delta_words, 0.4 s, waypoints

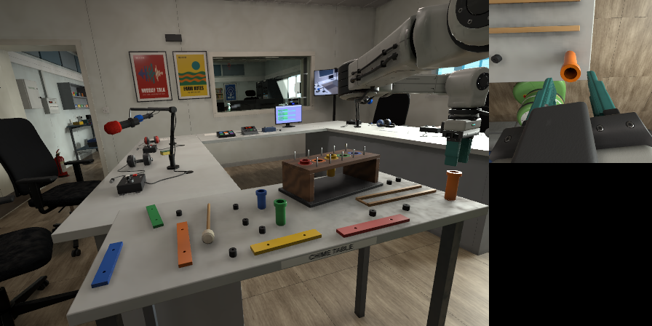R 631 210 696, 0 100 0, 90 0 43, 50. Base. Camera 340, -2 25 97, 100 6 0

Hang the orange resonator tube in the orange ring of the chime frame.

R down 26 tipaway 0 B500500500
